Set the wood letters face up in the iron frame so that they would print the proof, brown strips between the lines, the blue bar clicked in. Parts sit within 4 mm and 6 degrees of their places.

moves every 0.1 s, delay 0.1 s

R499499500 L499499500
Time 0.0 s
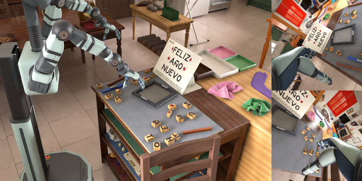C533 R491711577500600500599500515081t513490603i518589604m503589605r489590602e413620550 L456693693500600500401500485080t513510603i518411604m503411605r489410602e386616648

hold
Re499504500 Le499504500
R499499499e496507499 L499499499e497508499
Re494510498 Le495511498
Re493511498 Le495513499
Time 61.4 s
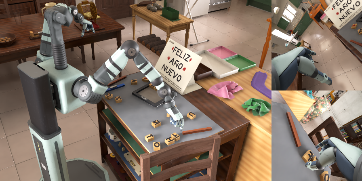C533 R549754547499600500563500423036t512506605i513573605m505536562r492533555e487654570 L415693716500600500429500430060t513511603i513412604m505463562r492466555e382634634

R499510493
R499510498
R499507501
R498503501
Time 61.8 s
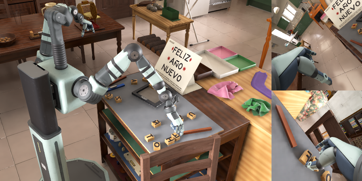C533 R549759542500600500556500417036t512506605i513573605m505536562r492533555e491657569 L415693716500600500429500430060t513511603i513412604m505463562r492466555e382634634

hold
hold
R499499500
hold
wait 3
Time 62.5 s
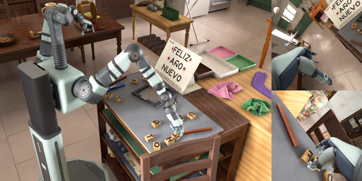C533 R549761542500600500556500417036t512506605i513573605m505536562r492533555e491657570 L415693716500600500429500430060t513511603i513412604m505463562r492466555e382634634

R499499501
hold
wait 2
R497507500
R496515501500499501500
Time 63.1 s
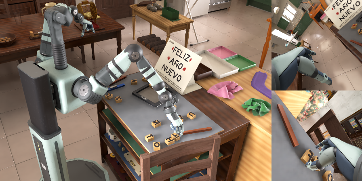C533 R549761543500600500556500417036t512506605i513573605m505536562r492533555e491658570 L415693716500600500429500430060t513511603i513412604m505463562r492466555e382634634

R497516501
R499512500500500500500
R499506499
hold
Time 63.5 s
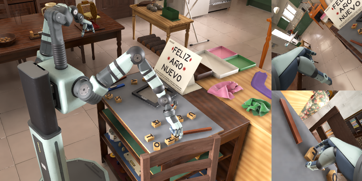C533 R549767543499600500557500418036t512506605i513573605m505536562r492533555e494661571 L415693716500600500429500430060t513511603i513412604m505463562r492466555e382634634

hold
R498499500t500503500i500496500
Rt500507500i500493500
Rt500510500i500490500
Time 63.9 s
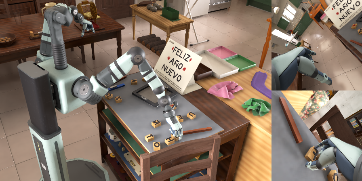C533 R549767543500600500557500418035t512507605i513572605m505536562r492533555e494662571 L415693716500600500429500430060t513511603i513412604m505463562r492466555e382634634

Rt500509500i500495500
Rt500503500i500495500
Rt501501500
Rt501506499i501491499m500500498r500501498
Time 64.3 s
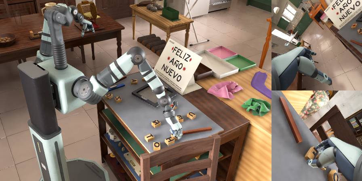C533 R548767543500600500557500418025t512513605i512565606m505536562r492533555e494662571 L415693716500600500429500430060t513511603i513412604m505463562r492466555e382634634

Rt501512498i501487498m500500497r500500497
hold
Rt501514497i502486497m500500497r500500498
Rr500500498
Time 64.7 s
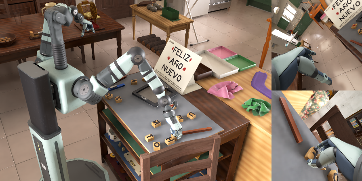C533 R549767543500600500557500418024t513514605i512563605m505536559r492534553e494662571 L415693716500600500429500430060t513511603i513412604m505463562r492466555e382634634

Rt500514498m500500497r500500498
Rr500500498
R499493500
R500482501m500500498r500500498
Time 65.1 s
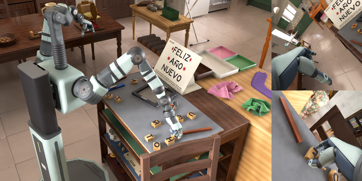C533 R548767543499600500557500418024t512514604i513563605m505536556r492534550e494662571 L415693716500600500429500430060t513511603i513412604m505463562r492466555e382634634

R500475503500499500500
R499475507500496500500
R498478516500492500500t502514497m500501498r500501499
R497479526500487500500
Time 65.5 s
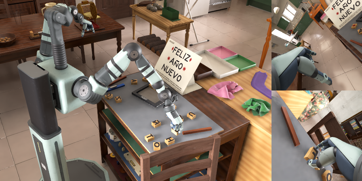C533 R549759544500600500559500419024t512514605i513563605m505536555r492534549e490656570 L415693716500600500429500430060t513511603i513412604m505463562r492466555e382634634

R497484538500481500500
R498491550500475500500
R498497559500472500500t501514498r500501499
R498499565500469500500
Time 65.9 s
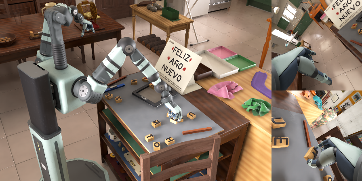C533 R548753563500600499581500442024t513514604i513563605m505537553r492535548e483651575 L415693716500600500429500430060t513511603i513412604m505463562r492466555e382634634

R497501568500468500500
R498501568501467500500
R498500569501467500500
R496499569501468500500
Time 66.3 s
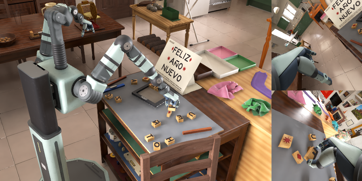C533 R548753592500600499599500485024t513513604i513563605m505537553r492536547e479651582 L415693716500600500429500430060t513511603i513412604m505463562r492466555e382634634

R496499570501467500500
R499500570501467500500
R500501566501468500500
R499502560500470500500
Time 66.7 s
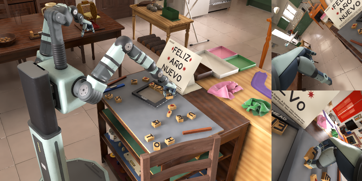C533 R548753622500600500594501533024t513513604i513563605m505537553r492536547e479655588 L415693716500600500429500430060t513511603i513412604m505463562r492466555e382634634

R498502551501474500500
R498502542501479500500
R497503531501484500500
R497503519501489500500
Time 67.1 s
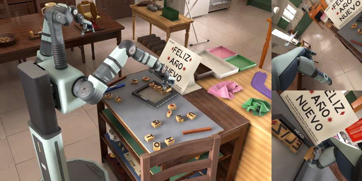C533 R548755643500600500577501564024t513513604i513563605m505537553r492536547e483662592 L415693716500600500429500430060t513511603i513412604m505463562r492466555e382634634

R498505509501494500500
R499508503
R499508500
hold
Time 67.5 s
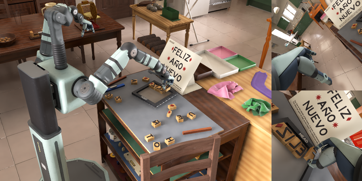C533 R547758647499600500571500570024t513513604i513563605m505537553r492536547e485666594 L415693716500600500429500430060t513511603i513412604m505463562r492466555e382633634

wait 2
R500499499
hold
R500501498500500499500
R500502497500501498500
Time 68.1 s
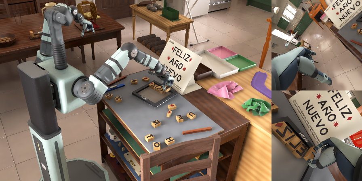C533 R547758647500600500572500570024t513513604i513563605m505537553r492536547e485667594 L415693716500600500429500430060t513511603i513412604m505463562r492466555e382633634

R500505497
R500509498
R500511498
R500510498
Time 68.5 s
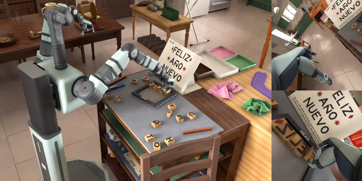C533 R548761646501600500572499569024t513513604i513563605m505537553r492536547e485668595 L415693716500600500429500430060t513511603i513412604m505463562r492466555e382633634

R497508500
R494504504
R493503504
R496503502
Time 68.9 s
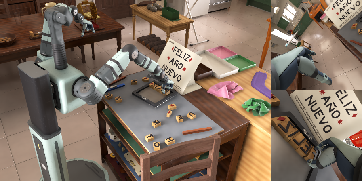C533 R547764647501600500572499569024t513513604i513563605m505537553r492536547e486670596 L415693716500600500429500430060t513511603i513412604m505463562r492466555e382634634

R499503500
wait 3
R499500499
hold
R499501498
hold
hold
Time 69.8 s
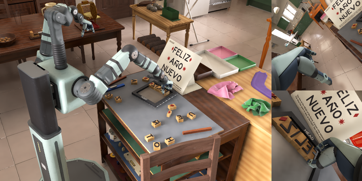C533 R546766648501600500572499569024t513514604i513563605m505537553r492536547e486671597 L415693716500600500429500430060t513511603i513412604m505463562r492466555e382633634

Rt501507499i500493499
Rt500499500i500499500
Ri500501500
Rt500499500
Ri500501500
Rt500499500i500501500
Rt500497500i500503500
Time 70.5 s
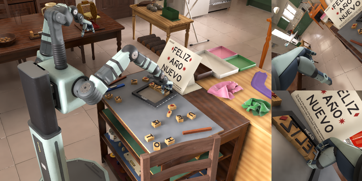C533 R546766647501600500572499569028t513511604i513566605m505537553r492536547e486671597 L415693716500600500429500430060t513511603i513412604m505463562r492466555e382634634

Rt500497500
Rt500499500m500499502r500499502
Ri500501500m500500505r500499504
R499493500m500499506r500499504
R499483500m500500505r500499505
R498474496500499500500i500502500m500500504r500499504
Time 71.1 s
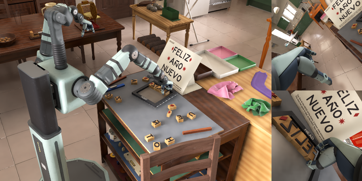C533 R546765647501600500572499569030t513510604i513568605m505537557r492535550e486671597 L415693716500600500429500430060t513511603i513412604m505463562r492466555e382634634

R498470488500498500500t500499500m500500503r500500503
R499475476500496500500i500502500r500500502
R499484462500493500500
R500492451500490501500t500498500i500502500m500500501
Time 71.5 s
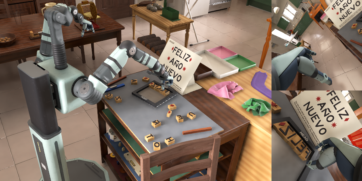C533 R546755643501600500570499571031t513509604i513570605m505536562r492534555e484662591 L415693716500600500429500430060t513511603i513412604m505463562r492466555e382633634

R501497445500489501500
R502500441500488501500t500498500i500502500
R503503441500488501500
R502503443499488501500t500498500i500502500
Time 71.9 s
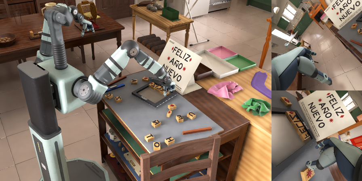C533 R546753621501600500558499581034t513507604i513572605m505536562r492534555e487656577 L415693716500600500429500430060t513511603i513412604m505463562r492466555e382634634

R500502447499489500500i500501500
R499504457500491500500
R498510470500494500500
R498514483
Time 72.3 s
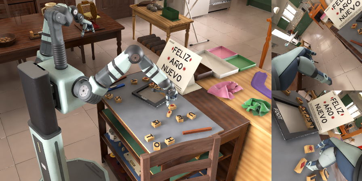C533 R546755599500600500545500589036t512506604i513573605m505536563r492534555e492657563 L415693716500600500429500430060t513511603i513412604m505463562r492466555e382634634

R498514493
R498510498
R498504500
R498501499
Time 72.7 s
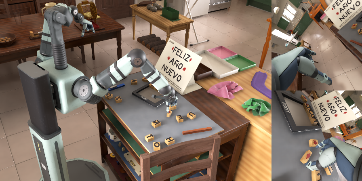C533 R546760594500600500543500590036t512506604i513573605m505536563r492534555e495660561 L415693716500600500429500430060t513511603i513412604m505463562r492466555e382634634

hold
hold
hold
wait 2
R499498501500499500500
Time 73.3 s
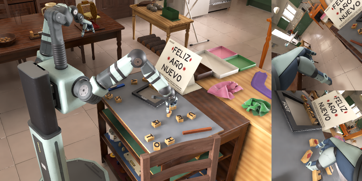C533 R546761594500600500543500590036t512506604i513573605m505536563r492534555e495660561 L415693716500600500429500430060t513511603i513412604m505463562r492466555e382634634

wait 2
R498499500
hold
R499500499
R499507498500501500500
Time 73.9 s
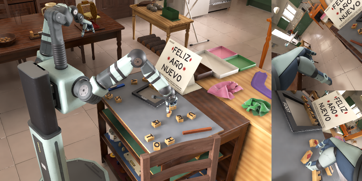C533 R546760594500600500542500591036t512506604i513573605m505536563r492534555e495660561 L415693716500600500429500430060t513511603i513412604m505463562r492466555e382634634

R499515498
R499517498
R499513498
R499506499500500500500
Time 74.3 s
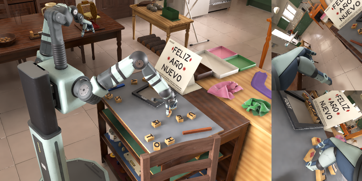C533 R546766593500600500543500590036t512506604i513573605m505536563r492534555e498663561 L415693716500600500429500430060t513511603i513412604m505463562r492466555e382634634

R499502499
hold
Rt500502500i500498500
Rt500506500i500495500
